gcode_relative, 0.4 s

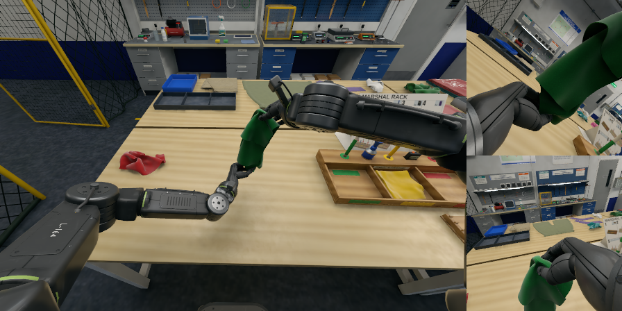R 542 -80 373, 36 61 -70, 86 -51 0, 0, tips 14 40 102, 19 50 105, 4 47 105, -11 43 102, -24 44 92. L 543 -71 164, 40 -91 -11, -92 -40 -2, 0, tips 14 -36 103, 18 -47 105, 3 -48 105, -11 -43 102, -23 -45 92. Base. Head 0 45. Camera 136 0 635, 70 0 -71, 0 -100 0

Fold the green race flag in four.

T1 G91 G1 X-1.3 Y-23.5 Z-55.2 A4.5 B-2.7 C9.1 S0.4
T2 G91 G1 X-4.2 Y30.7 Z0.8 A8.4 B0.8 C-10.4 S0.0
